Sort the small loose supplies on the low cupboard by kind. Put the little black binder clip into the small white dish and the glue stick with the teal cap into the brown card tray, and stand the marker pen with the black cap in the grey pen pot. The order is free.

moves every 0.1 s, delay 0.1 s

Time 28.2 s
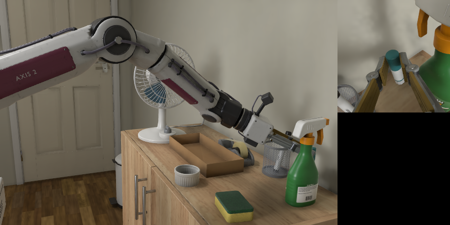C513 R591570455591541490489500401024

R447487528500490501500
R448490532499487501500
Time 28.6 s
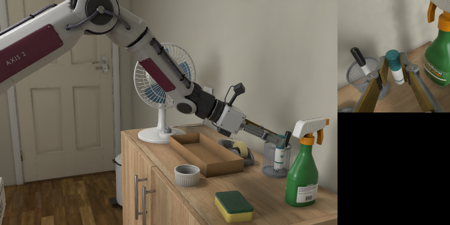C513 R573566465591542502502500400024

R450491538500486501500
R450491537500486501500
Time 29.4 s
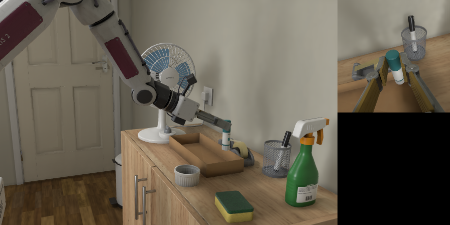C513 R542563488586542527531499405024

R485526510
R495519503
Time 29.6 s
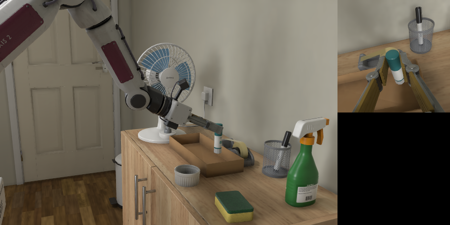C513 R537568491586542529533499405024

R498510501500499501500
hold
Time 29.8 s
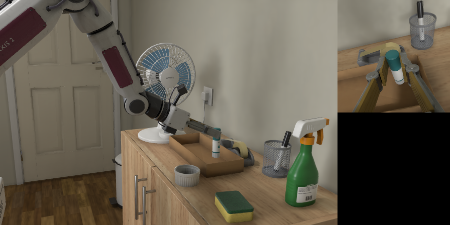C513 R536571491586542530533500406024

hold
hold
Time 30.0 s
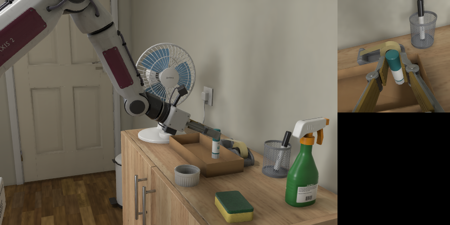C513 R536571491585543530534500406024

R500506500
R500513500
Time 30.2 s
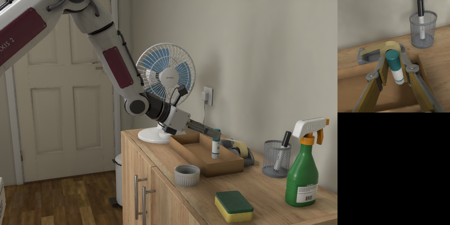C513 R537572491585543530534500406024

R500517500
R500516500
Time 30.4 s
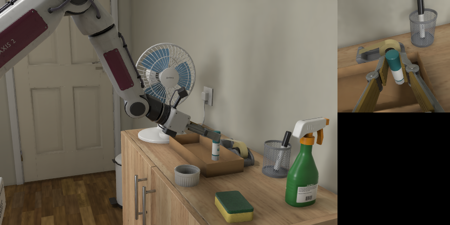C513 R537574491585543530533500406024

R500513500
R500511500
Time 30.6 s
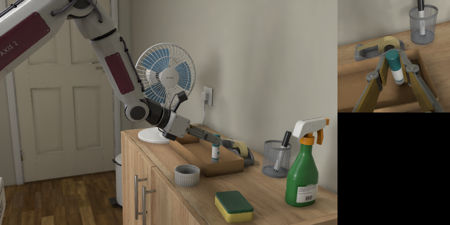C513 R537577491585543530534500406024

hold
hold
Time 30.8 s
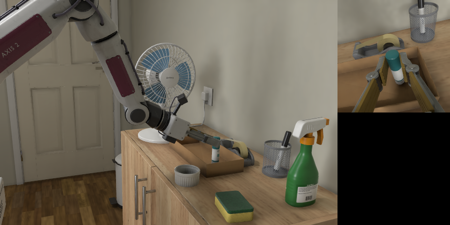C513 R537578491585543530534500406024

hold
hold
R500500500500500500525
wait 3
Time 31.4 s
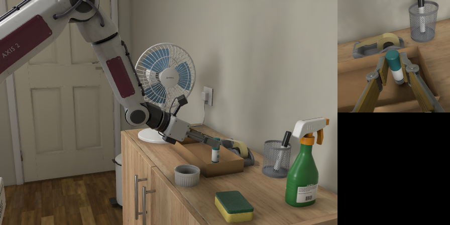C513 R537579491585543530534500406024

hold
hold
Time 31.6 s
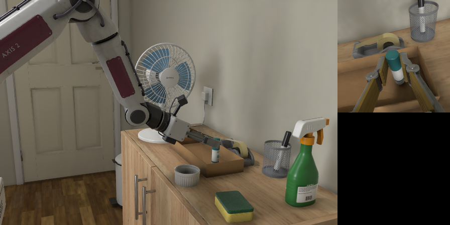C513 R537579491585543530534500406031

hold
hold
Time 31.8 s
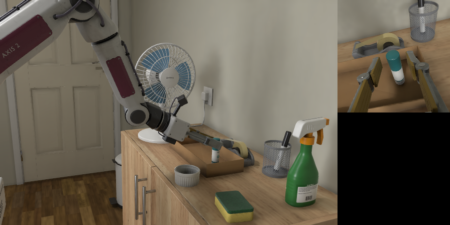C513 R537579491585543530534500406049

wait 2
R495492498
R490483496
R482469494
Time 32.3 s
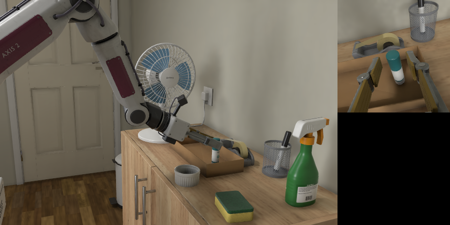C513 R536577491585543530534500406049

R477462492500500500506
R474456490
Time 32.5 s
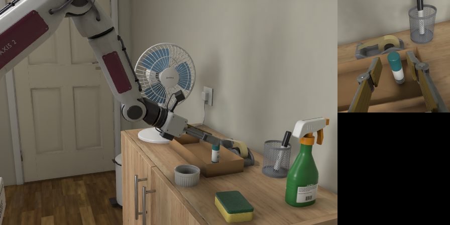C513 R533572490585542530534500406049

R474457490500500500511
R478463491
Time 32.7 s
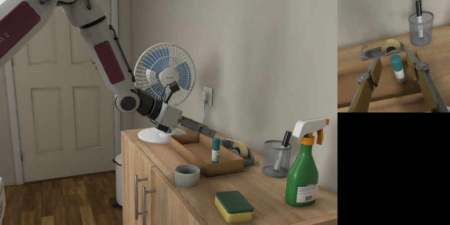C513 R529567489585542531534500406049

R483473494
R490484497
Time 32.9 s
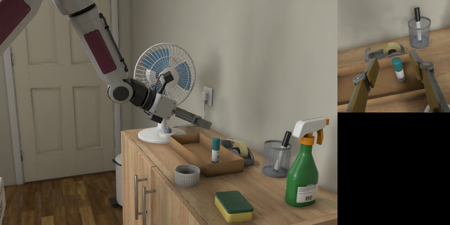C513 R524558487585542531534500406060

hold
hold
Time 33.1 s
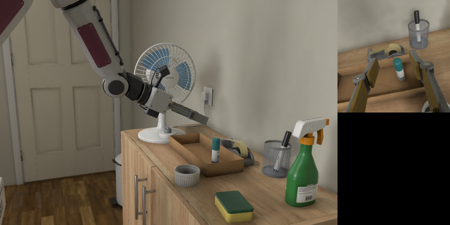C513 R523556486585542531534500406060

hold
hold
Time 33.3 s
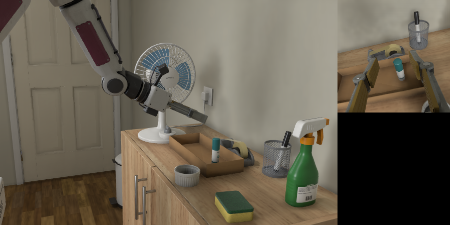C513 R522556486585542531534500406060

hold
hold
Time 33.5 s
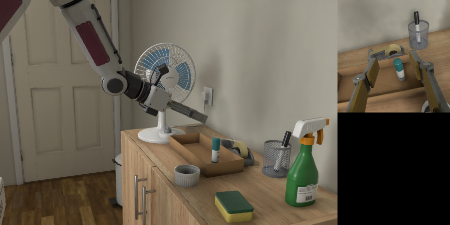C513 R522556486585542530534500406060

hold
hold
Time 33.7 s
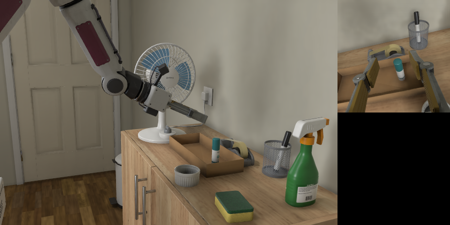C513 R522556486585542530534500406060

hold
hold
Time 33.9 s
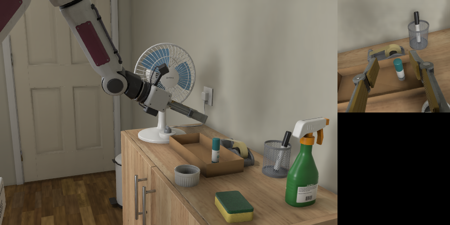C513 R523556486585542530534500406060

done
